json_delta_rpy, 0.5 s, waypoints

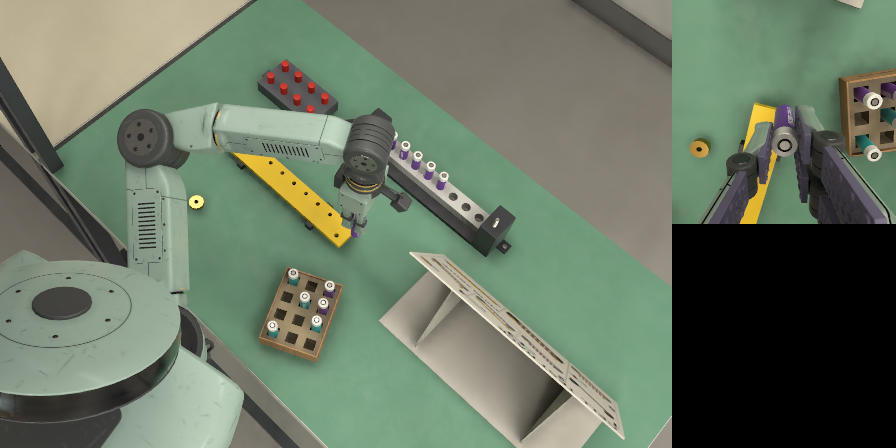R 620 -118 160, -2 0 -100, -100 -6 2, 16. Base. Camera 76 -358 1367, 38 20 -90, 52 -85 3

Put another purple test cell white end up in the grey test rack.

{"arm": {"position": {"x": 176.3, "y": -96.4, "z": -15.5}, "rotation": {"roll": -0.2, "pitch": -0.7, "yaw": -12.4}, "grip": 0.09}, "base": {"forward": 0.0, "left": 0.2, "turn_left": 0.0}}
